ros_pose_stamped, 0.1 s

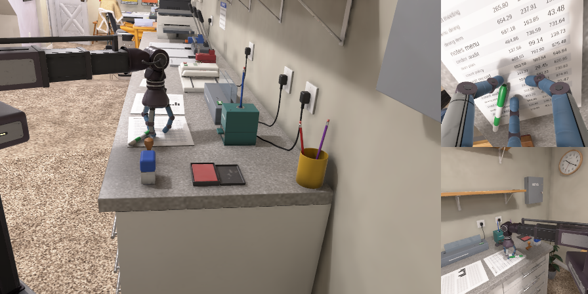R 244 601 929, 0 0 -100, 100 -3 0, 43, tips 0 -30 147, 26 15 147, -26 14 146. Camera 1087 -228 1409, -51 75 -41, 81 59 6
pose: {position: {x: 0.2442, y: 0.6012, z: 0.9289}, orientation: {x: 0.718, y: 0.696, z: 0.001, w: 0.001}}
gripper: {position: 0.0431}
thumb: {thumb_x: 0.0000, thumb_y: -0.0298, thumb_z: 0.1467}
index: {index_x: 0.0257, index_y: 0.0146, index_z: 0.1467}
middle: {middle_x: -0.0255, middle_y: 0.0145, middle_z: 0.1465}

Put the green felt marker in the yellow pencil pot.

pose: {position: {x: 0.2393, y: 0.5856, z: 0.9288}, orientation: {x: 0.648, y: 0.762, z: 0.001, w: 0.000}}
thumb: {thumb_x: 0.0000, thumb_y: -0.0291, thumb_z: 0.1470}
index: {index_x: 0.0256, index_y: 0.0147, index_z: 0.1467}
middle: {middle_x: -0.0255, middle_y: 0.0144, middle_z: 0.1465}
